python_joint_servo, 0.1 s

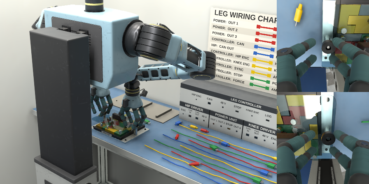R joints 65 13 -109 110 -123 77 14, 273 18 64, 1 0 -100, 0 -100 0, 32, tips 19 -21 131, 19 27 132, -19 21 131, -19 -21 131. L joints 67 63 -114 133 -132 67 -9, 275 206 64, 1 0 -100, 1 -100 0, 28, tips 20 24 132, 19 -20 131, -19 -20 131, -19 21 131. Torso joints 853. Base. Camera -854 -944 787, 72 59 -37, 64 -77 1
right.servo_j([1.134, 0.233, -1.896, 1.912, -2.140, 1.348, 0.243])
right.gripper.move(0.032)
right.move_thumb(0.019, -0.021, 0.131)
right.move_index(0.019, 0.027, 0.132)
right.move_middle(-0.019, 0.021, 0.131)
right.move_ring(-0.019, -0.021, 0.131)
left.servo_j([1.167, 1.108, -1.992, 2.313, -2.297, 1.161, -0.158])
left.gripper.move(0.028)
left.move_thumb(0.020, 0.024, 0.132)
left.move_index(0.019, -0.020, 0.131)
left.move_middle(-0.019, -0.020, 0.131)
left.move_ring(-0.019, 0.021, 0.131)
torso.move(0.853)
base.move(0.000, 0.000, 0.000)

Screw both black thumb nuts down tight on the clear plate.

right.servo_j([1.145, 0.269, -1.895, 1.975, -2.136, 1.363, 0.265])
right.gripper.move(0.025)
right.move_index(0.019, 0.020, 0.131)
right.move_ring(-0.019, -0.020, 0.131)
left.servo_j([1.167, 1.087, -1.985, 2.348, -2.291, 1.199, -0.123])
left.gripper.move(0.025)
left.move_thumb(0.019, 0.021, 0.131)
left.move_index(0.019, -0.021, 0.131)
left.move_middle(-0.019, -0.021, 0.131)
base.move(0.000, 0.000, 0.001)
